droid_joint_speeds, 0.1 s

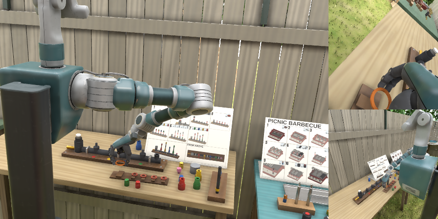R joints 81 58 -118 113 103 -31 -53, 383 -114 69, 0 0 -100, 0 100 0, 38, tips 15 21 124, 24 74 125, 7 75 125, -10 42 56, -22 42 51. Torso joints 822. Base. Camera -869 -568 745, 93 20 -30, 22 -97 5

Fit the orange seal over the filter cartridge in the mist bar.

[0.08, 0.04, 0.01, 0.08, -0.02, -0.06, 0.08, 0.75, 0.000, 0.000, 0.000, 0.000, 0.000, 0.000, 0.000, 0.000, 0.000, 0.000, 0.000, 0.000, 0.000, 0.000, 0.000, -0.001, 0.000, 0.000, 0.00]
